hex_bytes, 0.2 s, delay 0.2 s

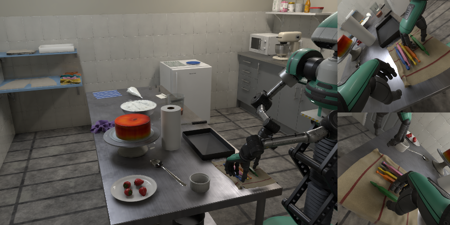R 384 736 1251, 0 100 0, -96 -1 -30, 27, tips 15 26 125, 21 68 125, 4 68 125, -13 68 122, -27 70 109. L 294 688 1095, 0 100 -1, 33 -1 -94, 36, tips 15 -21 124, 21 -72 125, 4 -73 125, -13 -73 122, -28 -75 109. Base. Camera 1594, 0 34 94, 100 1 0

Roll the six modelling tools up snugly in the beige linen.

800800800800800800CA180384B8008007C38017FF7C97FF8007B38007FF7BE800800800800800800800A0D800800800800800800800800800800800800800800800800800800
